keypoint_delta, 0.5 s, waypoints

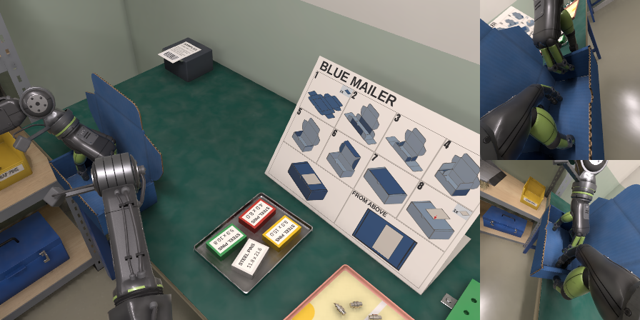R -252 660 549, 1 100 1, -39 -1 92, 20, tips 17 38 120, 23 70 125, 6 76 123, -9 40 60, -21 40 54. L -323 689 665, 1 100 1, -97 1 23, 74, tips 16 -1 124, 24 -89 125, 6 -90 125, -10 -40 64, -22 -40 58. Base. Camera 1506, 0 69 73, 100 0 0

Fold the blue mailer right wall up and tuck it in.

R515502514493499519499499477t502524489i499479495m499481496r499502497l500500498 L496522500500498497491501498t500496500i500500500m500501501r500500499l500500500 B500500500
